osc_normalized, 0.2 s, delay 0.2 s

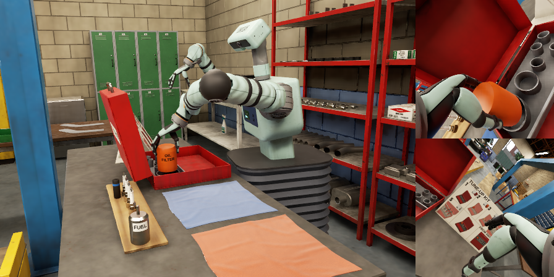R 348 -440 336, 0 0 -100, 100 0 0, 81, tips 13 -10 103, 18 89 104, 3 90 105. L 462 99 129, 0 0 -100, -100 6 0, 69, tips 12 -1 104, 18 -86 105, 4 -80 106. Base. Camera 518 1314 448, -17 -96 -22, -98 18 -3

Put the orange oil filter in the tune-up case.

[0.001, -0.002, -0.001, 0.000, 0.000, 0.000, -1.00, 0.000, 0.000, 0.000, 0.000, 0.000, 0.000, 0.000, 0.000, 0.000, -0.006, -0.002, -0.043, 0.009, 0.005, 0.000, -0.33, 0.006, -0.001, -0.001, -0.009, -0.004, -0.006, 0.000, 0.000, 0.000, 0.000, 0.000, 0.000]
